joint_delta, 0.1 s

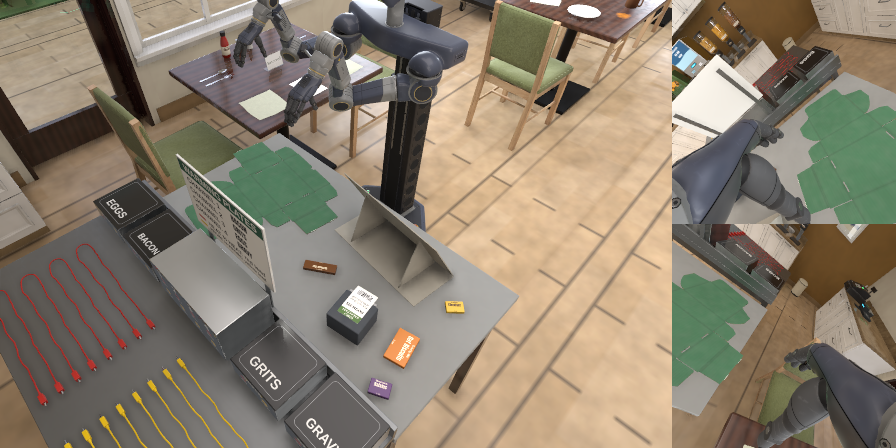R joints 70 74 -28 101 68 -116 7, 414 -422 1131, 0 1 -100, 100 0 0, 96, tips 15 -12 123, 21 106 124, 4 106 125, -13 107 122, -28 104 102. L joints -43 83 27 87 -51 -116 -14, 526 63 1172, 0 1 -100, -100 0 0, 96, tips 15 12 123, 21 -106 124, 4 -106 125, -13 -107 122, -28 -104 102. Torso joints 551. Base. Camera 1252 1110 2035, -43 -51 -75, -77 64 0

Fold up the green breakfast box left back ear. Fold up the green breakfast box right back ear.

R498503501506502496507500 L502500501507500497495500 B515479475
